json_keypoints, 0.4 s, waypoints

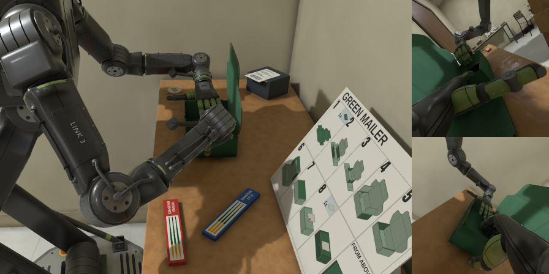R 414 -77 856, 7 32 -95, 20 92 33, 64, tips 15 8 124, 20 86 126, 4 87 126, -12 86 122, -28 88 109. L 455 141 790, -3 -37 -93, 9 92 -37, 96, tips 123 -4 34, 27 -144 97, 4 -154 102, -18 -145 97, -43 -118 90. Base. Camera 188 -946 1422, 21 83 -52, 97 -24 2
{"right": {"points": [406.6, -115.0, 969.4, 406.1, -115.3, 842.3, 422.9, -38.1, 869.6], "thumb": [14.9, 7.9, 124.4], "index": [20.4, 86.0, 125.5], "middle": [3.9, 87.0, 125.6], "ring": [-12.1, 86.4, 121.6], "little": [-27.5, 88.0, 109.2]}, "left": {"points": [458.3, 185.5, 900.8, 460.7, 194.1, 767.8, 449.9, 87.1, 811.3], "thumb": [122.7, -4.2, 33.7], "index": [26.8, -143.5, 96.9], "middle": [4.3, -153.5, 101.6], "ring": [-17.5, -144.6, 97.3], "little": [-43.0, -118.1, 90.1]}, "base": [0.0, 0.0, 0.000]}

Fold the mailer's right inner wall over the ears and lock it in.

{"right": {"points": [407.4, -115.8, 967.1, 406.9, -116.1, 840.3, 423.4, -40.0, 866.7], "thumb": [15.0, 10.3, 124.4], "index": [21.7, 85.6, 125.5], "middle": [3.9, 86.4, 125.6], "ring": [-12.1, 83.8, 121.6], "little": [-27.5, 85.5, 109.2]}, "left": {"points": [456.6, 186.0, 893.8, 457.5, 194.9, 760.8, 447.3, 87.8, 804.2], "thumb": [122.7, -4.2, 33.5], "index": [26.3, -143.5, 96.5], "middle": [4.3, -153.6, 101.5], "ring": [-17.5, -144.8, 97.2], "little": [-36.0, -125.8, 81.2]}}
